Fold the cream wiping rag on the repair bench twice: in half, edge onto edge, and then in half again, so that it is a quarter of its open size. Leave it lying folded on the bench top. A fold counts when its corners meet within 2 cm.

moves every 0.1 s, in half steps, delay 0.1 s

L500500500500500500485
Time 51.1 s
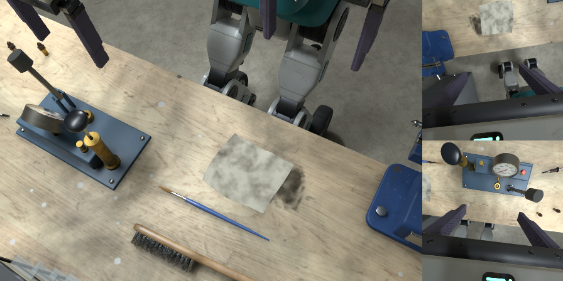C563 R424631363500600500414500550128e404577435 L524624348500600500414500550128e595564372

L489510488500486500500
L473524471498466501465
L463536456497450503500e467506469
L457542448497440503460e465520456
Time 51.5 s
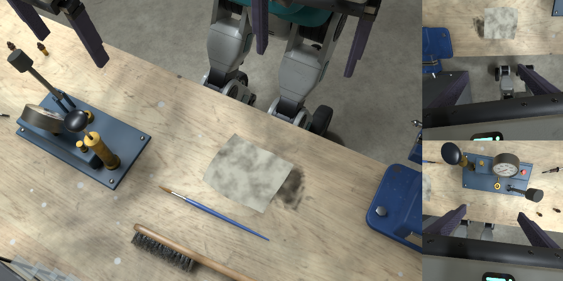C563 R424631363500600500414500550128e404577435 L520627344500600499406500535111e592563371

L453548442496434505472e460526453
L448552443496432505472e456532451
L448554443496432505500e456532453
L448554443496432507488e456532460
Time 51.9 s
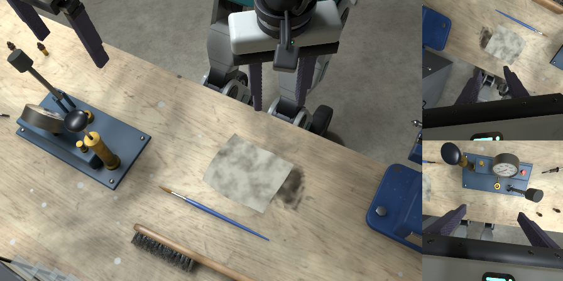C563 R424631363500600500414500550128e404577435 L510638332498600497401498485054e583569361

L451552446498438508500e457524468
L458552452498444508494e456514479
L465550458496452505500e463512485
L470546466496460505497e473526479
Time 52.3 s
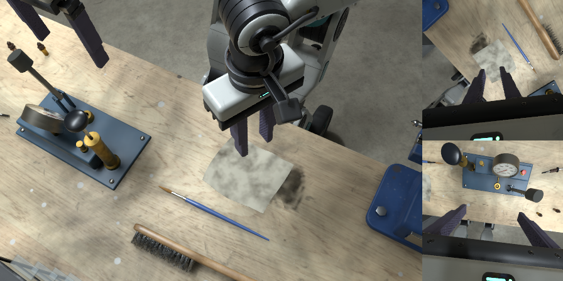C563 R424631363500600500414500550128e404577435 L500650321496600494418494443036e572574353

L476546470498466506500e480530477
L479546473498470506497e478524483
L480546477499474504500e479524485
L481544480499476504500e484530483
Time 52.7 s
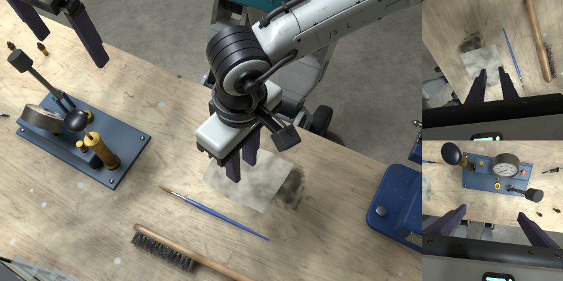C563 R424631363500600500414500550128e404577435 L494660314495600492435491424030e566579349

L486536483499482504500e491530483
L491528489499488502500e493526488
L493518494499492502500e496518493
hold
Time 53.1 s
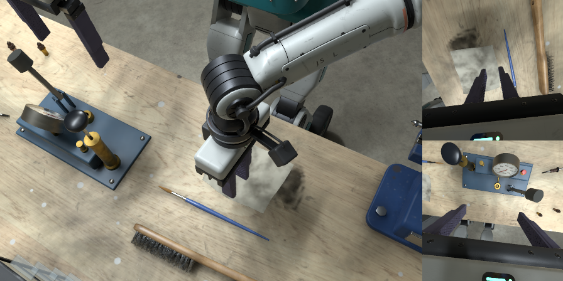C563 R424631363500600500414500550128e404577435 L492668311495600492446490417030e563585346

hold
hold
L500504500
L500508500
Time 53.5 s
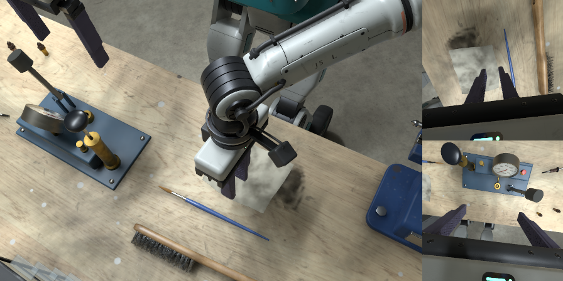C563 R424631363500600500414500550128e404577435 L491668311494599491446490416030e563586345

L502512501
L502512501
L502512501
L500510500
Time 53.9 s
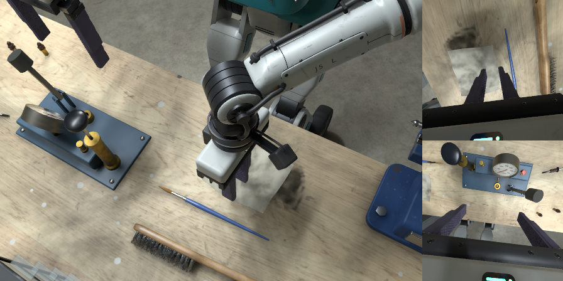C563 R424631363500600500414500550128e404577435 L491670311494599491446489416030e563587345

L500510500
L500510500
L500512500
L500512500
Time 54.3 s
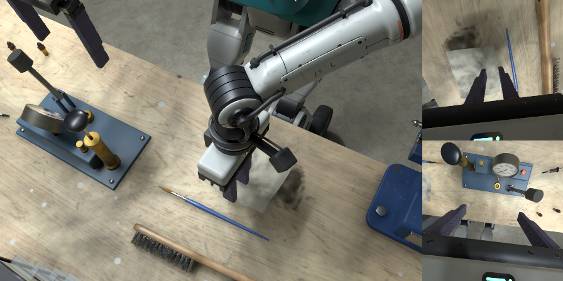C563 R424631363500600500414500550128e404577435 L492673311494599491446490416030e563588345

L500512500
L500512500
L500512500
L500500500
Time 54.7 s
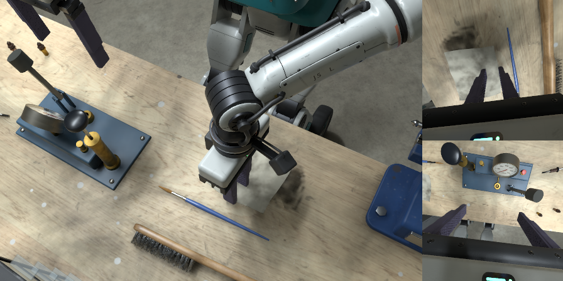C563 R424631363500600500414500550128e404577435 L492675311494599491446489416030e563589344

hold
hold
hold
hold
hold
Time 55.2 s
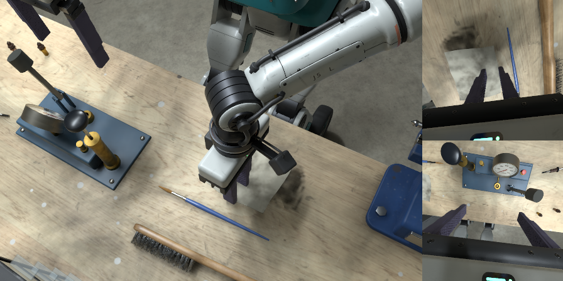C563 R424631363500600500414500550128e404577435 L491675311494599491446490416030e563589344

L501502502
L503504503501500498500
L506506508505500497500
L508506515507500496500
L513506519508500494500
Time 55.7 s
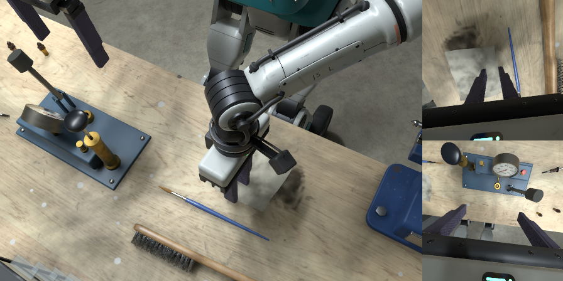C563 R424631363500600500414500550128e404577435 L492675312495600493446491416029e563589344

L513506519509500492500
L512508516508500494500
L507508512507500498492
L507508511
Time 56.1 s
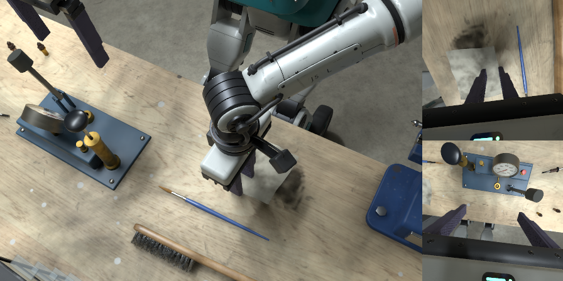C563 R424631363500600500414500550128e404577435 L494675315499600498446498416029e562589344

L506508508501500498490
L506506508
L505506506500500500490
L507506506502500501490
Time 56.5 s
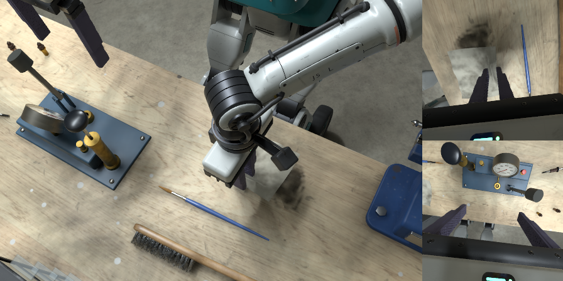C563 R424631363500600500414500550128e404577435 L495675317500600500446500416019e563589344

L505506506500500500495
L505506504501500498500
Le503508497
hold
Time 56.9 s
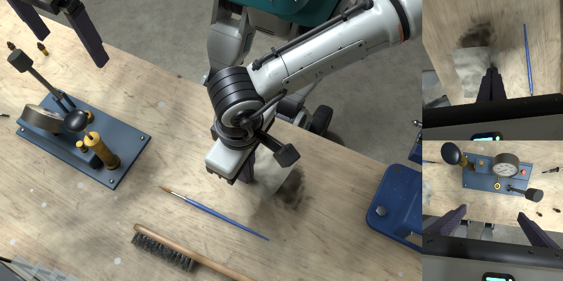C563 R424631363500600500414500550128e404577435 L496675318500600500446500416002e564588345

hold
hold
L501486502498500501500
L503466503495500503500
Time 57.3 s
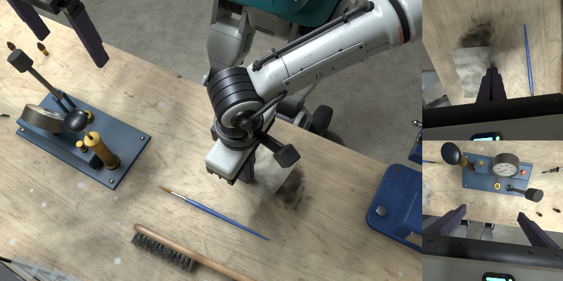C563 R424631363500600500414500550128e404577435 L496675318500600500446500416002e564589344

L503452503492500506500
L504454507489500507500
L507462511484500510500
L511470514480500513500
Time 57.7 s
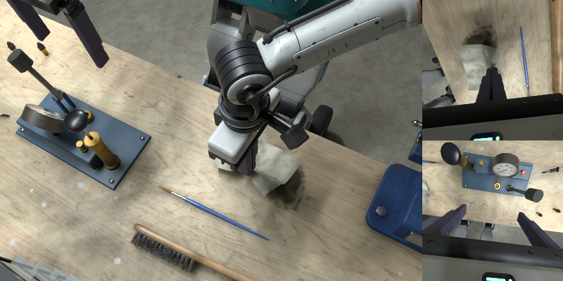C563 R424631363500600500414500550128e404577435 L497667319496600494446493416002e569584347

L513476519475500515500
L515484521472500517500
L513494520471502519500e563506521
L513500519474502517500
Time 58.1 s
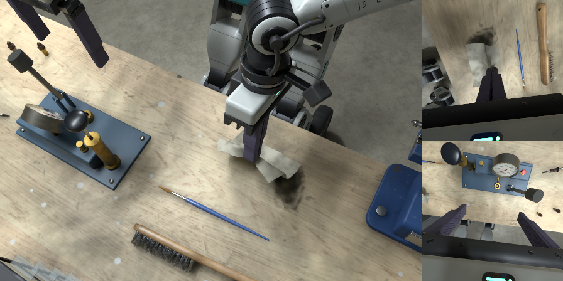C563 R424631363500600500414500550128e404577435 L500662323485596475448471420002e582581352

L511502518474500517500
L509502517475500515500
L511508518479500515500
L507512517481502513500e532538499
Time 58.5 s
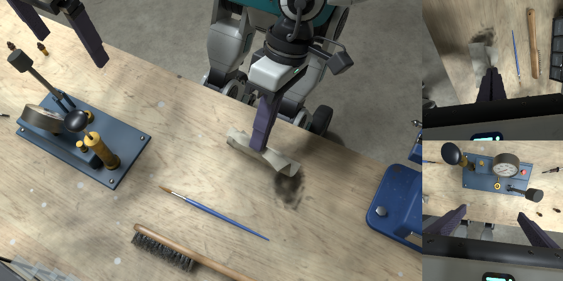C563 R424631363500600500414500550128e404577435 L502662327472586457453449428002e593583355

L503518518484504510500e525570485
L505516510489500507500e527590481
L508508500494498505500e521564492
hold
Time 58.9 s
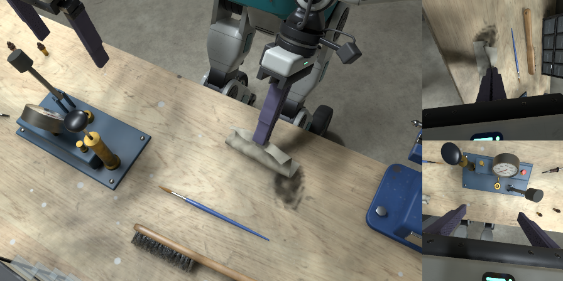C563 R424631363500600500414500550128e404577435 L504665331465578448457437435002e600597353

hold
hold
L500500500
hold
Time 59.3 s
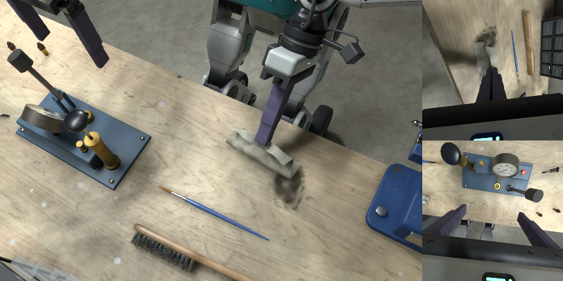C563 R424631363500600500414500550128e404577435 L504665330465577447458436436002e601600353

L501504498498502499500
L502510494498504499500
L504512493500506500500e512502508
L504510493500506500514e512496510
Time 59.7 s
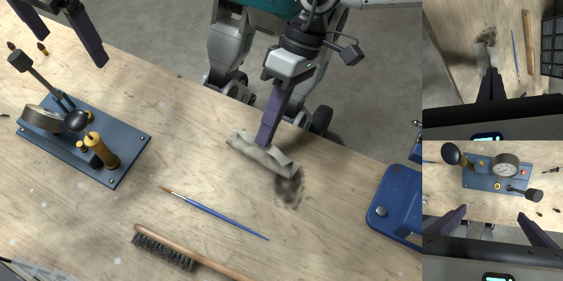C563 R424631363500600500414500550128e404577435 L504666330464577447456436437002e601600353

L502506494
hold
hold
L501500502500500500505
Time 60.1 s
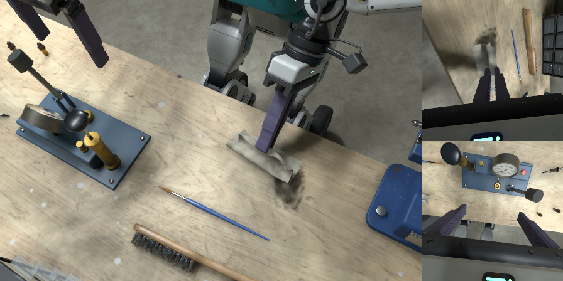C563 R424631363500600500414500550128e404577435 L505667329463576447455436438016e603600355

L501498504
L503496505500500500505e503492503
L506494508e507490506
L508490509
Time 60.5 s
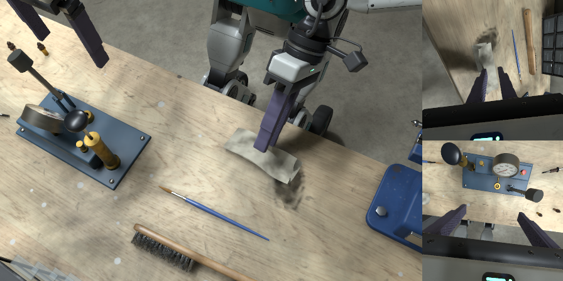C563 R424631363500600500414500550128e404577435 L505667329463577448455436438026e603599355

L509486511502500499500
L509482513505500497500
L512480516508500494500
L512476516511500491504
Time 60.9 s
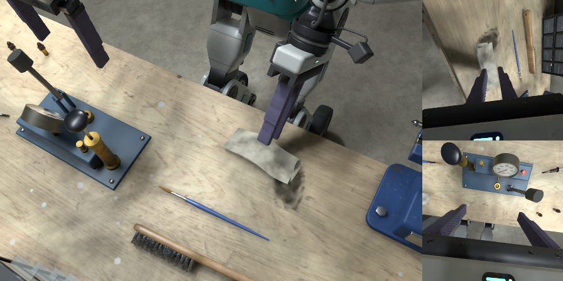C563 R424631363500600500414500550128e404577435 L507664332463578449454437437026e605598357

L509478511514500489500
L506484508514502488506
L501490502511512483500
L497494497507526477509
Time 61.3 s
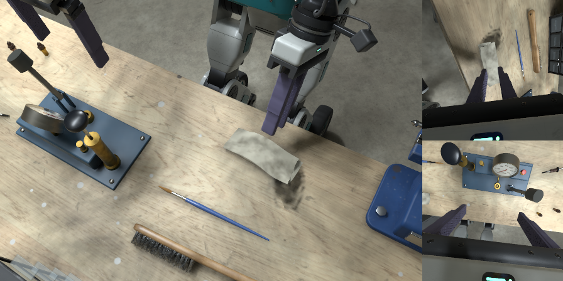C563 R424631363500600500414500550128e404577435 L509660335469585457449447432026e604594358

L494496492504542472500
L493496489501554469500e472486488
L493498488499562468500e469488486
L493500489501564469505e467486486
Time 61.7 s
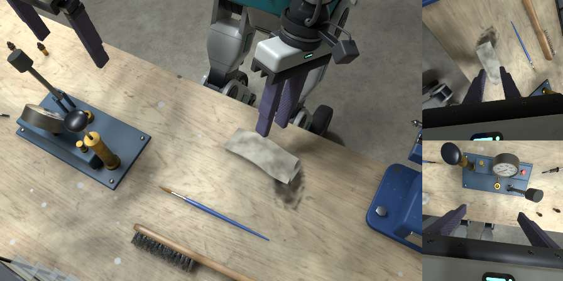C563 R424631363500600500414500550128e404577435 L508658333476592468422462450035e599589356

L495500490502562471500e464486487
L495500490506558475500e467492486
L495504490507554477500e464490487
L492508491508556479504e459482490
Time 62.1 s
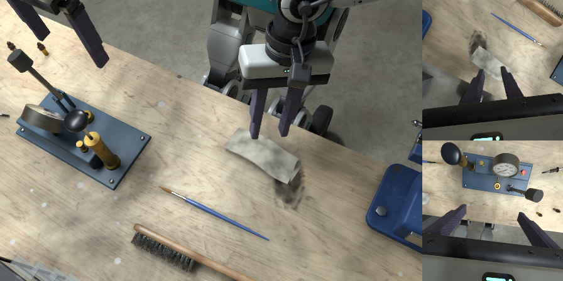C563 R424631363500600500414500550128e404577435 L507658331485597479402483491040e592587353

L492514491508556479500
L495516490510554482500
L495516490511552484500
L496516493512548489503
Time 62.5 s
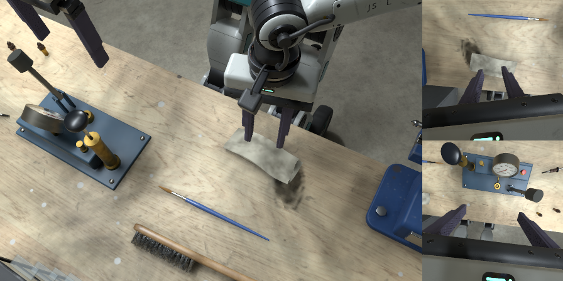C563 R424631363500600500414500550128e404577435 L505661329494599491405497531044e583585350

L495514494509538492500
L497510495506528493500
L499506498503516497500
hold
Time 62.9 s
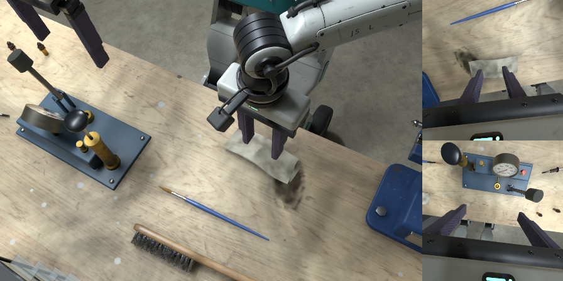C563 R424631363500600500414500550128e404577435 L504664328500600499418500558047e577586347

L500500500500500500500
hold
L500502500
L498516499500502500500
L497532497
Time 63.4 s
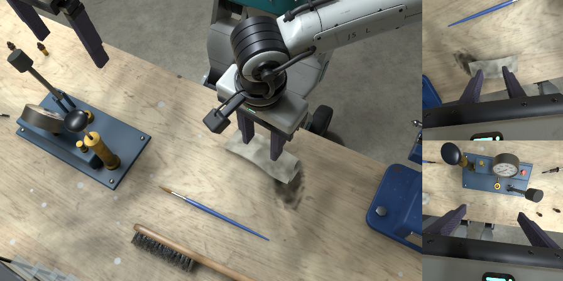C563 R424631363500600500414500550128e404577435 L504664328500600500420500560047e576587347

L495538496
L494536498e488500498
L498530499e492498500
L500522500e496502499
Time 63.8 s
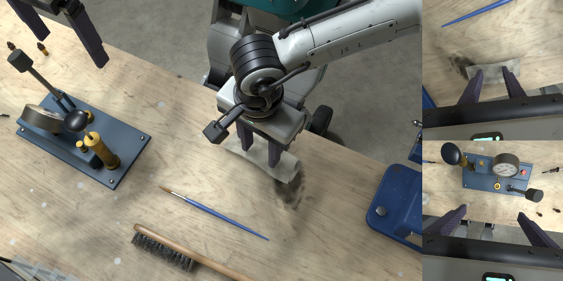C563 R424631363500600500414500550128e404577435 L503672327500600500420500560047e574588346

L502518501
L500514500500502500490
hold
L498506501500500500490
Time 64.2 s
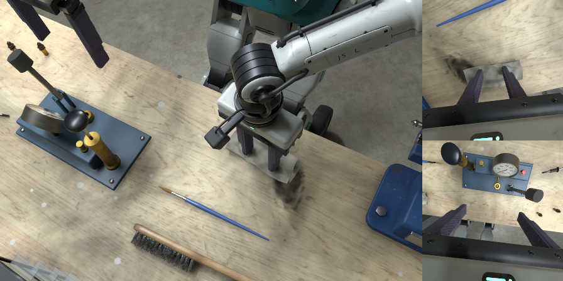C563 R424631363500600500414500550128e404577435 L503675327500600500421500561047e573589346

hold
L498506501
L499506502500500500490
L497506503500500500490
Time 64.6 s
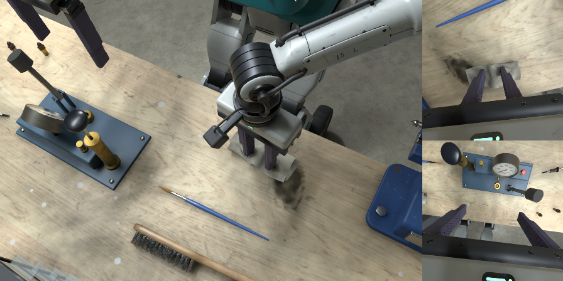C563 R424631363500600500414500550128e404577435 L503675327500600500421500561037e573588346

L499506504500500500490
L499506504500500500490
L499506502502500499490
hold
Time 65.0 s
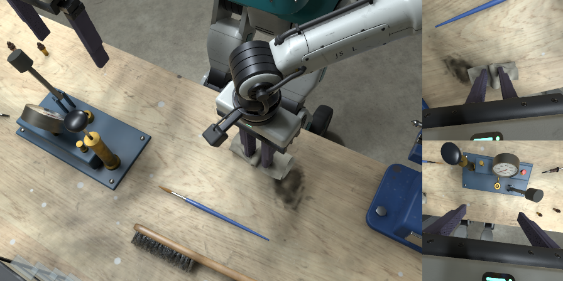C563 R424631363500600500414500550128e404577435 L502675328500600499421500561027e573588346

L500506500500500500491
L500506500500500500491
L502506501500500500495
hold
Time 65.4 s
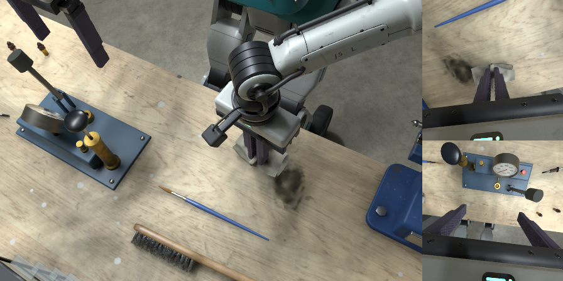C563 R424631363500600500414500550128e404577435 L502675328500600500420500561009e573588346

hold
hold
hold
hold
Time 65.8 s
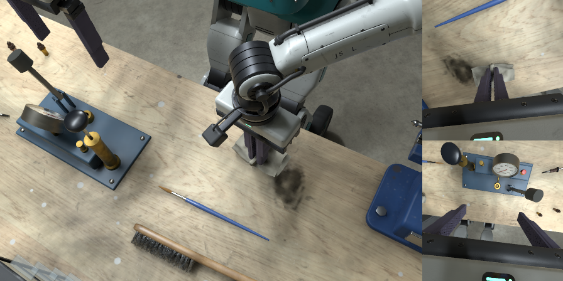C563 R424631363500600500414500550128e404577435 L502675328499600499420500561007e573588346

L499492502505500504500
L496476505510500509500
L494464505512500514500
L492460506513502519500
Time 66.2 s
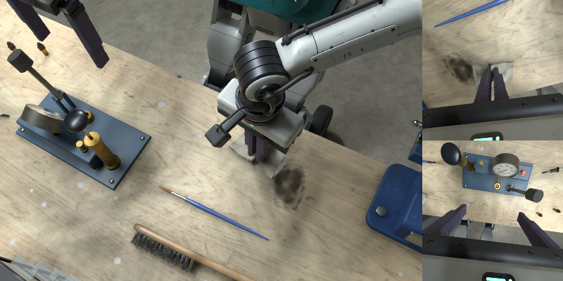C563 R424631363500600500414500550128e404577435 L502672328495600504421493560006e575588346

L487464509516500522500e531496509
L486468511520500525500e528492511
L484472512521500527500e531502509
L484478510521500529500e531512507
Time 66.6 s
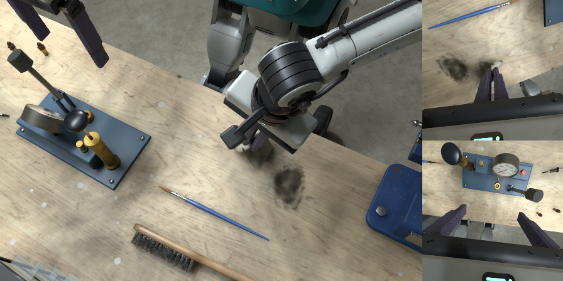C563 R424631363500600500414500550128e404577435 L499664330478596517424472558006e581588348

L492488506521500527500e530518505
L498494501521500527500e530526503
L507502496519500527500
L514506489518500524500e525528501
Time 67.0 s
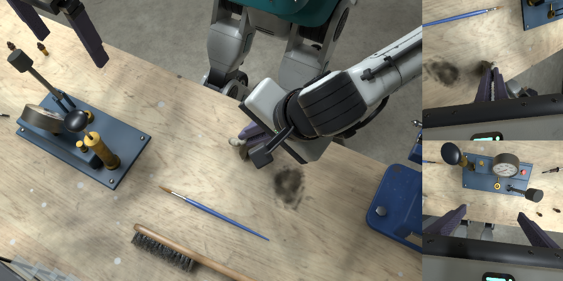C563 R424631363500600500414500550128e404577435 L498662331458585532432448552006e588592349

L519510487514500517500e516520501
L519512485509500511500e513520500
L524520482507500506500
L527526479503500503500
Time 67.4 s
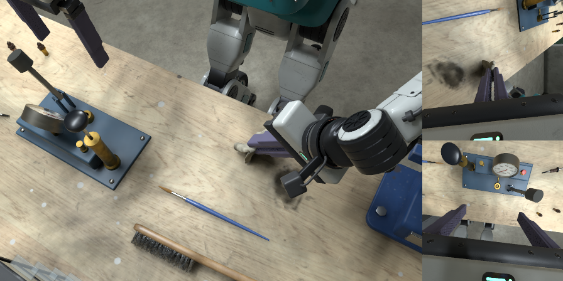C563 R424631363500600500414500550128e404577435 L502664328449576539440435546006e593598349

L527526481e504506501
L524524484e500500500
L519520485e498498499
L516518488500500500510
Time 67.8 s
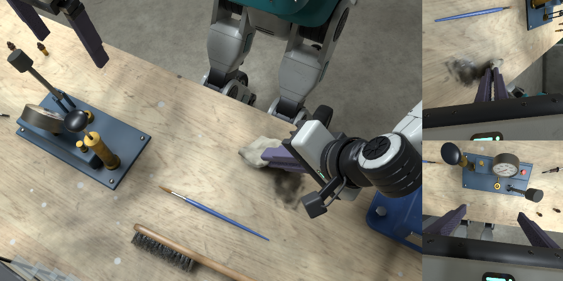C563 R424631363500600500414500550128e404577435 L507669324448575540440434546006e593600349

L508512494
hold
L500500500
hold
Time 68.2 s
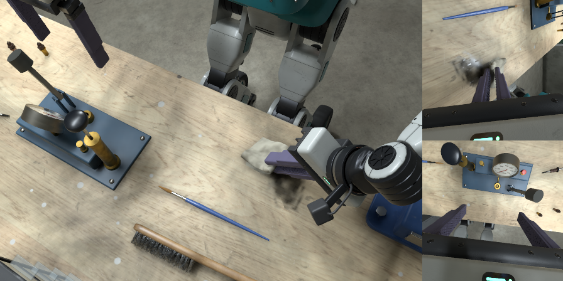C563 R424631363500600500414500550128e404577435 L509672323448575540440434546016e593600349

hold
L501500498500500500507
L503496497
L508492494500500500504
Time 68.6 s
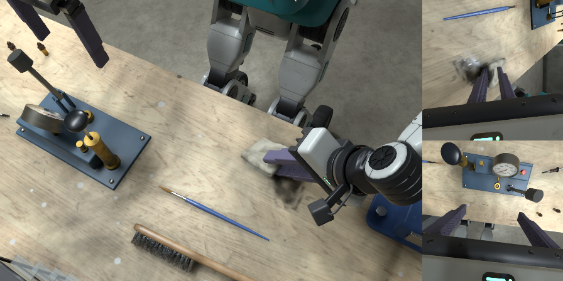C563 R424631363500600500414500550128e404577435 L509671323448575540440434546023e593600349

L511486491498500499500
L514482489497500497500
L519476485494500492500
L522472484490500484500
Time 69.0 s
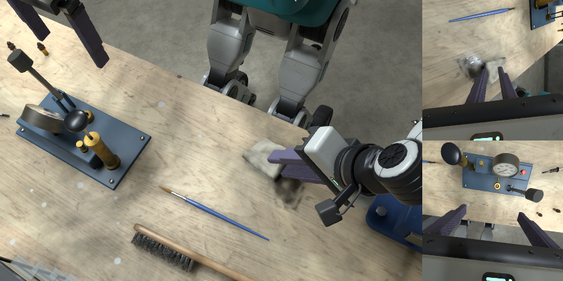C563 R424631363500600500414500550128e404577435 L512668321449577539439436547027e594599349

L514474489485500479500
L505478497482500476500
L494484505477500472500
L488490513476500468500
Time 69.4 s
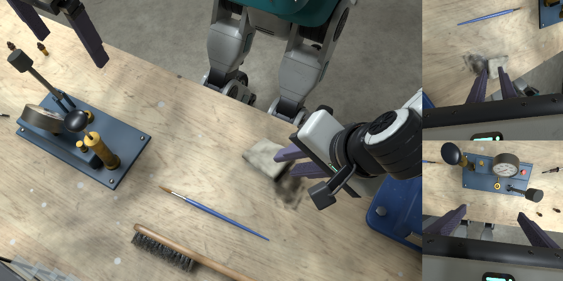C563 R424631363500600500414500550128e404577435 L514663319462588528430453554027e593592351

L483494516477500466500
L483500516476500468500
L480508519477500472500
L479514521480500475500e448470499
